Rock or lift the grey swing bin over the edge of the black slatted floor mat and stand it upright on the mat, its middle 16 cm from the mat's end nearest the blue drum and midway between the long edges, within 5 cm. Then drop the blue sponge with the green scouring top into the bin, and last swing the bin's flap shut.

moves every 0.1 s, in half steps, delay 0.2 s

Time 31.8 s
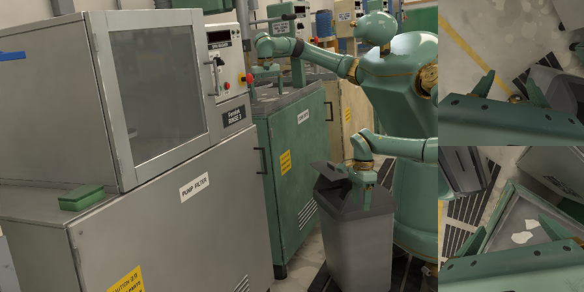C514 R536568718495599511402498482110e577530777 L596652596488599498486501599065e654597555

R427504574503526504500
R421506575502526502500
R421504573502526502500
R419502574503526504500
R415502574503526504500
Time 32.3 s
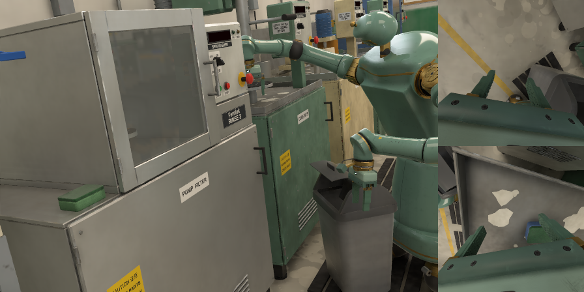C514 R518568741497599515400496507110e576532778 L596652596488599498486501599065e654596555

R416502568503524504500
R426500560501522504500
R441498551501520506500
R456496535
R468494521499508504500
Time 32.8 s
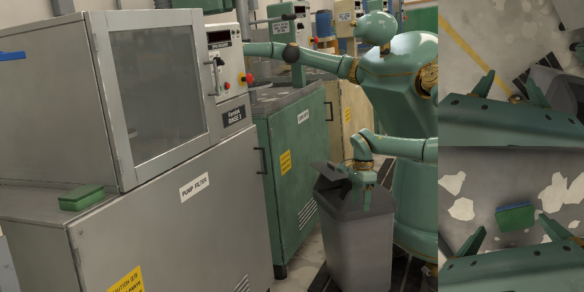C514 R502568760498598517404493528110e569535767 L596652595488599498486501599065e654596555

hold
hold
hold
hold
R480508510
R482524514498504498500
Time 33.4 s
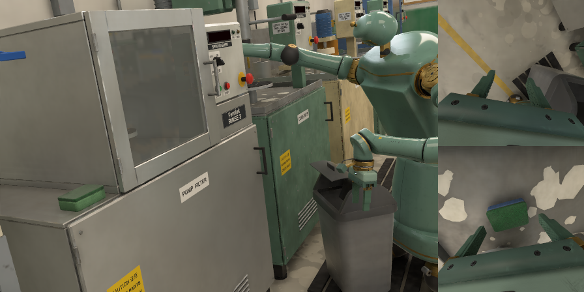C514 R500568762496598518405491531110e567536763 L596652595488599498486501599065e654596555

R484530511498502498500
R485528507
R485526505
R483526506
R483526506
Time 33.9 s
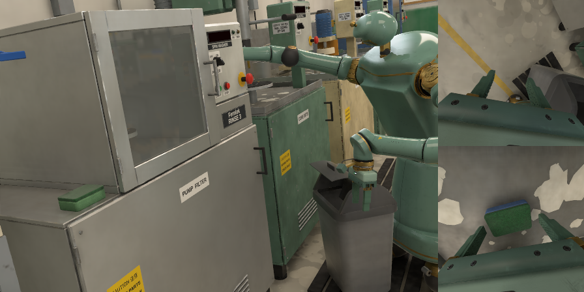C514 R500574763497598518405491531110e568538768 L596652595488599498486500599065e654596555

R483524506
R483514506
hold
hold
R483500506498502498472
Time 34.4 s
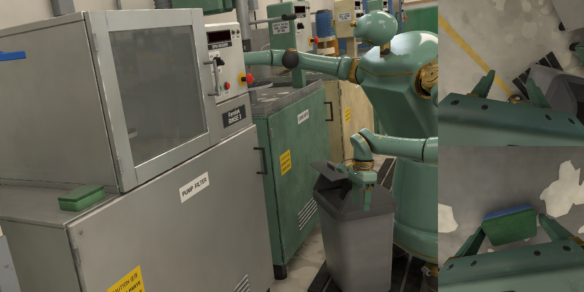C514 R500580763497598518405491531110e569541771 L596652596488599498486501599065e654596555

R483500506
hold
hold
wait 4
R485502505
R487502505
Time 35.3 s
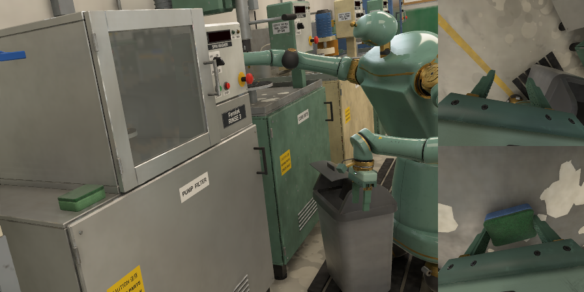C514 R500580763497598518405491531083e569541770 L596652596488599498486501599065e654596555

hold
hold
hold
R484486503
R486470503
R488460502
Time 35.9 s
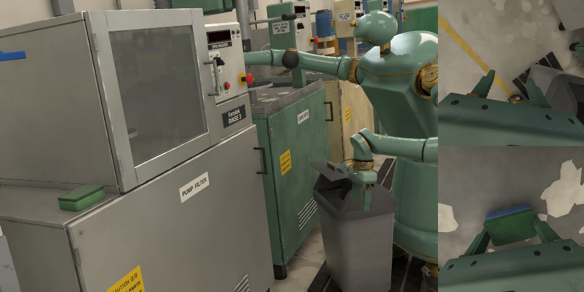C514 R501580763497598518405491531083e569541771 L596652595488599498486501599065e654596555

R488458500
R488460500
R488464500
R486478501
hold
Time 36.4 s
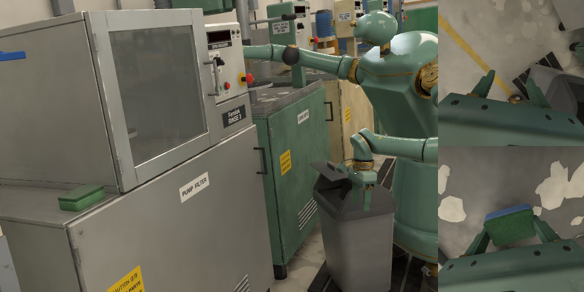C514 R502571763497598518405491531083e569536769 L596652595488599498486501599065e654596555

hold
R484500501
hold
R482500502498500500500
hold
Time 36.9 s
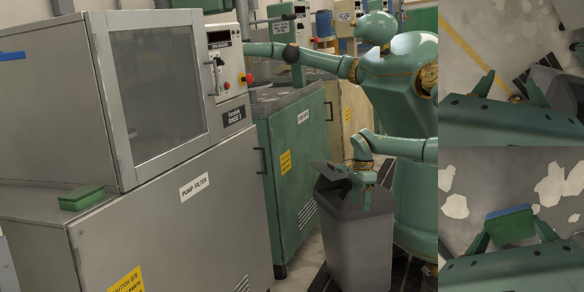C514 R502568763497598518405491531083e569535768 L596652595488599498486501599065e654596555

hold
R507494472498504498500
R532486448498510498500
R552484434498514498500
R561490426496518499500
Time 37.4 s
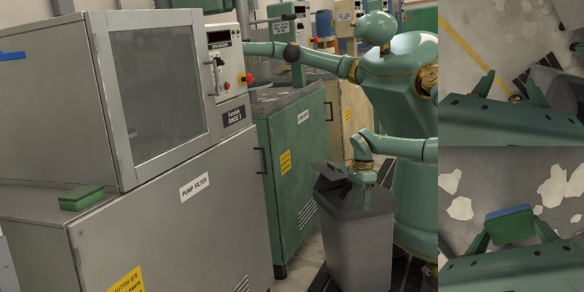C514 R505567759497598518406491533083e571534770 L596652596488599498486501599065e654596555

R563494420496520501500
R563496420496520501500
R567498417494522499500e513468495
R571500418494522499500e505472487
R571504416496522499500
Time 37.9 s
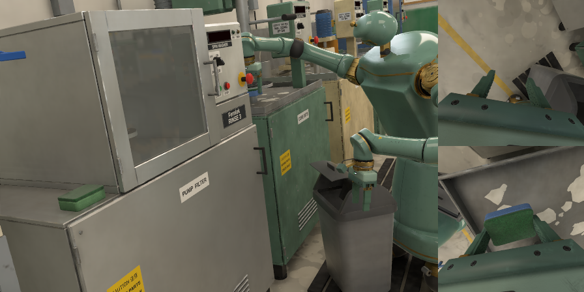C514 R523564740498599516413490549083e577530779 L596652595488599498486501599065e654596555

R568502415494522499500 L498504502500498500500
R564504415494522499500
R561506420496522499500
R561508418496524499500
R560512414494524499500
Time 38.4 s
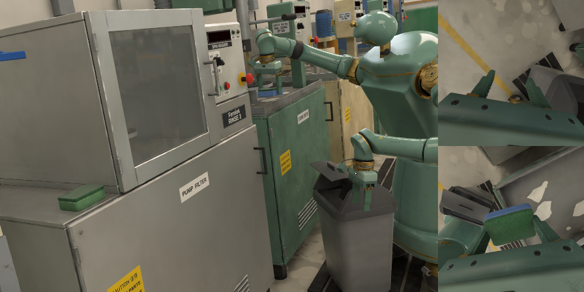C514 R543564718500599513426491567083e576532778 L596652595487599497486501599065e654597555

R560518414494524501500
R559522417494526499500
R557528417494526499500
R557536417494526501500e461508377
R554540414494526501500
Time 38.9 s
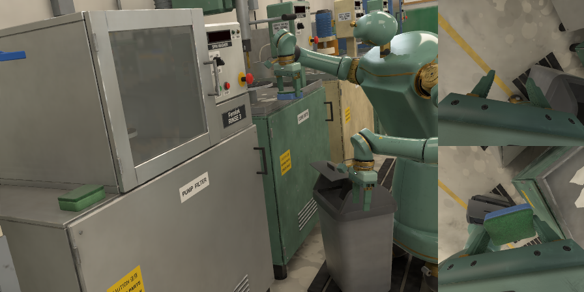C514 R561568696501600509444493582083e569536768 L596652595487599497486501599065e654597555

R553542410494528499500
R549542412494528499500
R549540419494526501500
R551540418494526501500
R550538423494526501500
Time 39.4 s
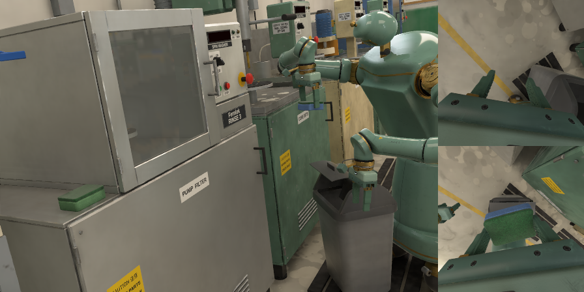C514 R577578674501600505467495594083e561546748 L596652595487599497486501599065e654596555

R542530434494522499500
R530522449496516499500
R514514471
R502508489498502498500
hold
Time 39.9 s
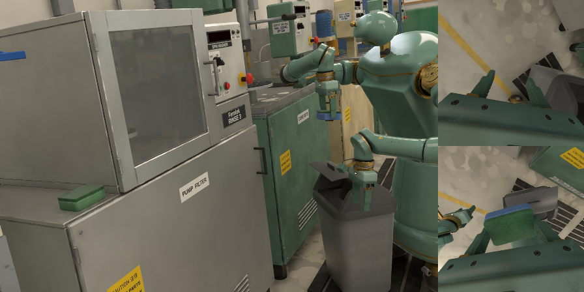C514 R589585657500600502486498599083e561553728 L596652595487599497486501599065e654596555

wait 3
R494502501
hold
R494502499
hold
R494502501
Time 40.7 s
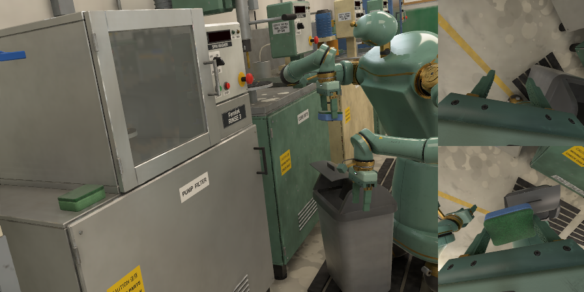C514 R589585656501600501486499599083e561554726 L596652595487599497486501599065e654596555

R496500503 L497502505
R502494502498500500500 L497494505
R504480501e530434437 L496482503e553454479
R502466502500500500500e537406443 L496468503500500500500e558438484
R498454502500500502500e542396447 L499456504e560430486
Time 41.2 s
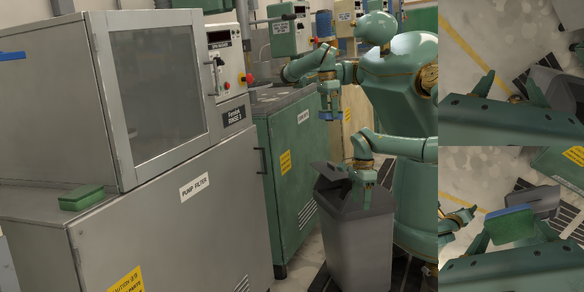C514 R590584656500600501486499599083e561553726 L596651596487599498486501599065e654596555

R494450501e544396446 L498452502e558426482
R494452501e544402446 L496454503e558428482
R496454501e544408444 L497456505e560430482
R494460501e541414443 L496462503e562434481
R494462501e541418441 L496464503e562436481
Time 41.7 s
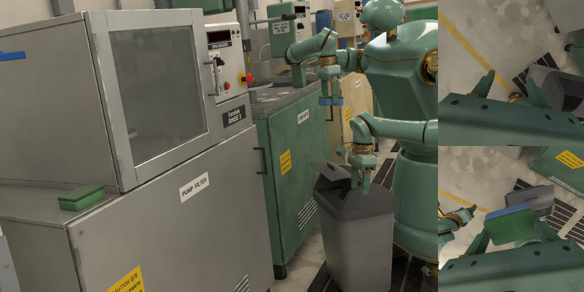C514 R591570656499600501486499599083e567534730 L596637595487599497486501599065e655584557

R494462501e541420441 L498464502e563436481
R494462501e543420438 L498464502e563436481
R494464501e543420438 L497466505e562438481
R494464501e543420438 L496466503e562438481
R494466501e542422436 L496468503e563440481
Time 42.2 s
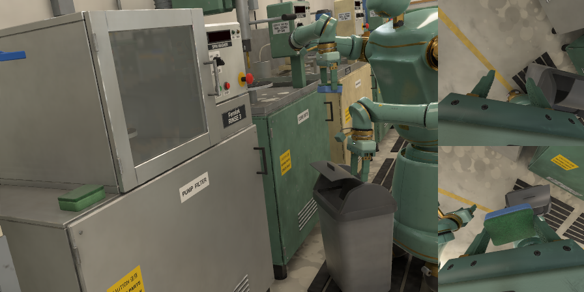C514 R591559656499600501486499599083e573519732 L596626595487599497486501599065e656572560

R492466500e542422436 L496470503e563440481
R492472500500500498500e542426434 L498476502e563444481
R492484500e538438435 L498488502e563454481
Re529456433 L496500503502498498500
hold
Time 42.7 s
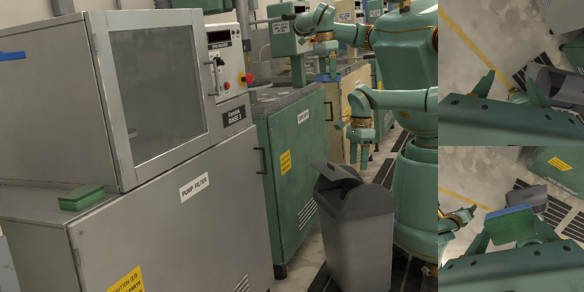C514 R591549656500600501486499599083e579505733 L597617595487599497486501599065e658561563

hold
R494500501
hold
hold
R501530506500500498500
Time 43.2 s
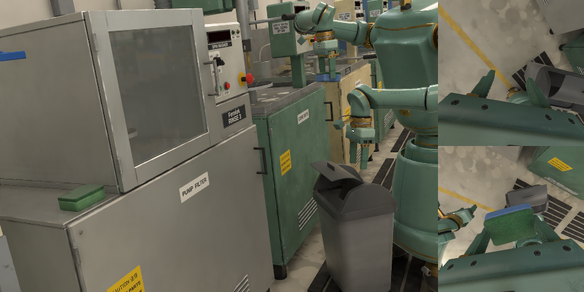C514 R590549656500600501486499599083e579503734 L597616595487599497486501599065e658559563

R508560511
R511586516
R516598517
R518608519
R518606519498500498500
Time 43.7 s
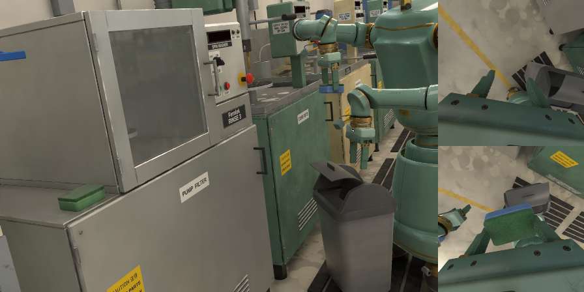C514 R593563658500600501486499599083e578510735 L597616595487599497486501599065e658559563

R521604522
R526598525498500500500
R533594530498500502500
R540594537
R545590542498500502500
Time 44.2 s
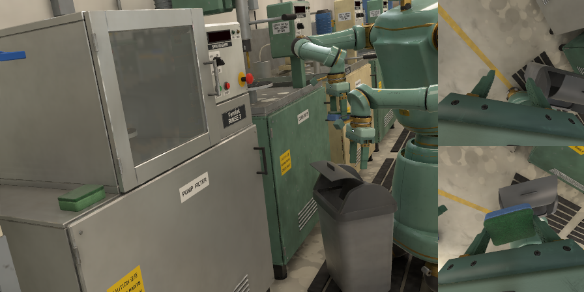C514 R601591664500600500486500599083e576527738 L597616595487599497486501599065e658559563

R548586543499500504500
R548584545
R550588547500500502500
R548588547499500504500
R548586547
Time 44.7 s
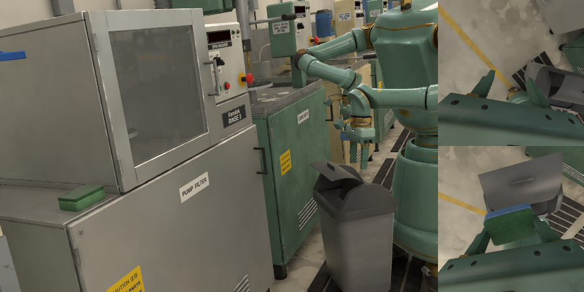C514 R615614676497600500486500599083e578541742 L597616595487599497486501599065e658559563

R543586542500500502500
R535584534501500504500
R526578525
R514570518498500502500e521530424
R505568513e515514413
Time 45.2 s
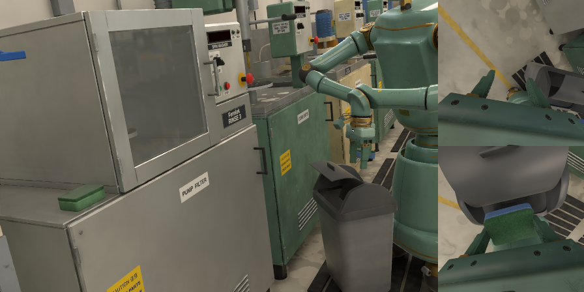C514 R628637687493600500486500599083e583556743 L597616595487599497486501599065e658559563

R498566509500500502500e514510409
R495568503e519514412
R494570499e524520418
R494570499498500502500e528524425
R492568500e529526433
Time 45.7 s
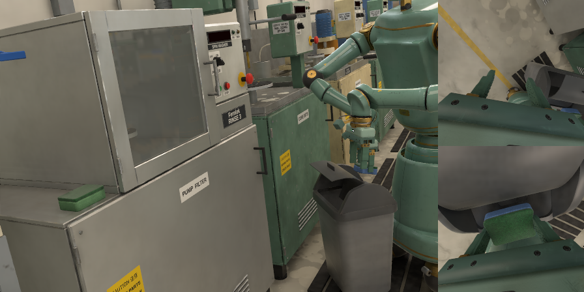C514 R629654690491600499486499599083e586562737 L597616595487599497486501599065e658559563

R492560500e529524441
R492552500500500500527e528522445
R494532499
hold
hold
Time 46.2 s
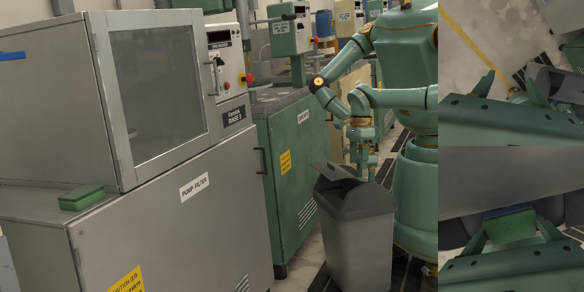C514 R627670690489599499486500599108e591569732 L597616595487599497486501599065e658559564

hold
R496506501
hold
hold
hold
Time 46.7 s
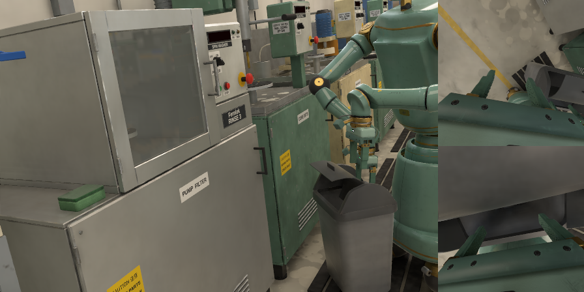C514 R627670690489599499486500599110e592570732 L597616595487599497486501599065e658559564

hold
R498506498
R500508498
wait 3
R496474501500500500460
R496442503500500500460
R493422504500500500460e474442452
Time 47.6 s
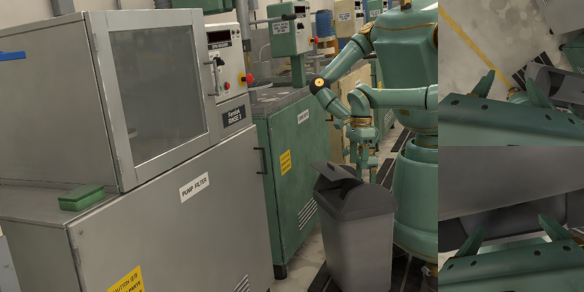C514 R628670689489599499486500599110e592570732 L597616595487599497486501599065e658559564

R487412505500500500460e471432449
R472410512500500500460e470424461
R453414518502500498468e470418475
R429430523e474418491
R413446524500500500500e479422498
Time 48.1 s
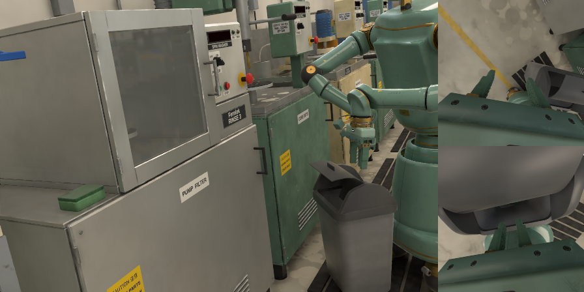C514 R625648690489599498486500599021e583554734 L597616595487599497486501599065e658559563

R401460524500500502500
R395472527501500504500
R396494529500502508500
R402514530498502511500e495472485
R419520523500500508500
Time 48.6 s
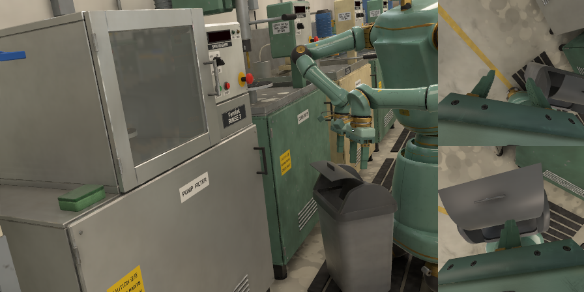C514 R603632697487599498486500599000e577536751 L597616595487599497486501599065e658559564

R442518514499500506500
R467514507
hold
hold
hold
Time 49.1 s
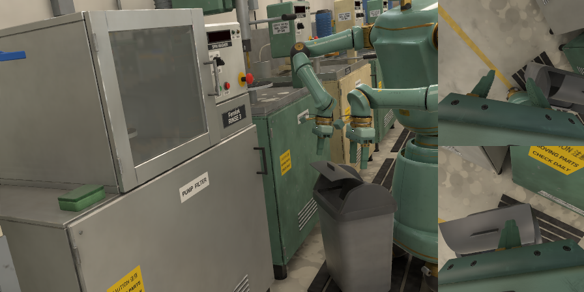C514 R585635703480598498486500599000e578534758 L597616595487599497486501599065e658559563

hold
hold
R497504495
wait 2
R495506497
hold
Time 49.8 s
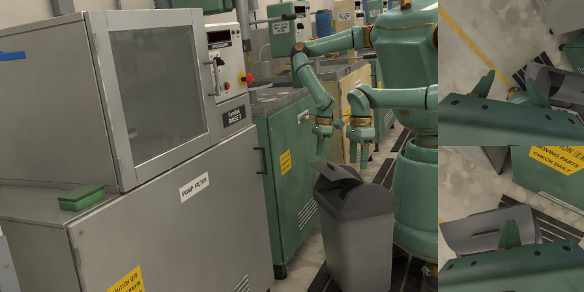C514 R585635703480598498486500599000e578534757 L597616595487599497486501599065e658559563

R495510497
R493528495
R488546492
R480556490
R475560489e503536453
R478560490
